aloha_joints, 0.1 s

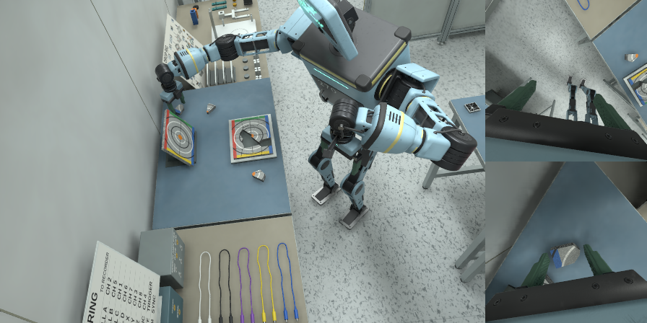R joints 93 58 -63 46 76 -89 60, 538 -623 887, 0 0 -100, -97 -26 0, 66. L joints 142 54 -88 109 115 -108 59, 418 271 1172, -1 0 -100, 0 -100 0, 110. Torso joints 435. Base. Camera 985 688 2158, -29 -52 -80, -75 64 -15
[2.483, 0.946, -1.541, 1.900, 2.011, -1.882, 1.029, 1.00, 1.617, 1.006, -1.104, 0.795, 1.328, -1.545, 1.055, 0.60, 0.435, 0.000, 0.000, 0.000]

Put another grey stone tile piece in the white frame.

[2.483, 0.946, -1.541, 1.900, 2.011, -1.882, 1.029, 1.00, 1.614, 1.003, -1.104, 0.792, 1.327, -1.540, 1.054, 0.60, 0.435, 0.000, 0.000, 0.000]
